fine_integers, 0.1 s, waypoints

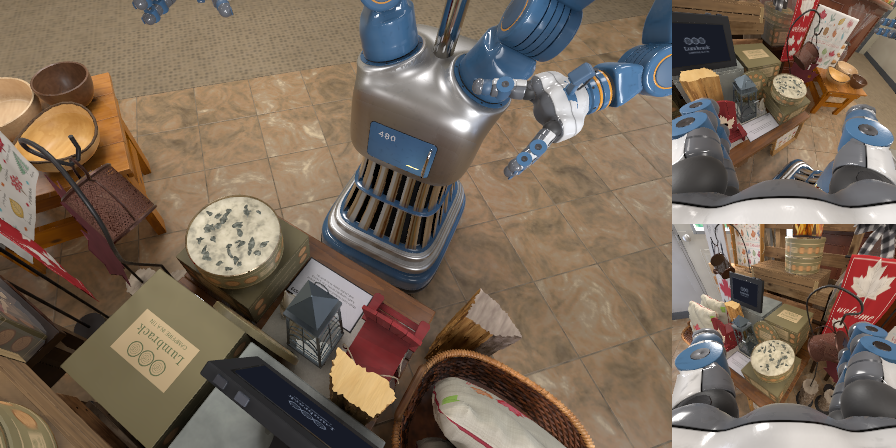R 398 -382 550, 87 46 -20, 46 -89 -4, 115, tips 0 -72 116, 15 70 117, -15 70 117. L 352 192 508, 61 -72 -33, -64 -70 32, 115, tips 0 72 116, 15 -71 117, -15 -71 117. Camera 863 170 915, -47 -24 -85, -48 87 2
39808,-38166,54963,-21536,-4875,-17376,11460,0,-7162,11576,1532,7043,11744,-1532,7043,11744,35188,19185,50755,20620,-5504,12466,11460,0,7198,11557,1520,-7068,11728,-1520,-7068,11728

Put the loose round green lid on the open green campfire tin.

39808,-38166,54963,-21536,-4875,-17376,11460,0,-7162,11576,1532,7043,11744,-1532,7043,11744,35188,19185,50755,20620,-5504,12466,11460,0,7198,11557,1520,-7068,11728,-1520,-7068,11728
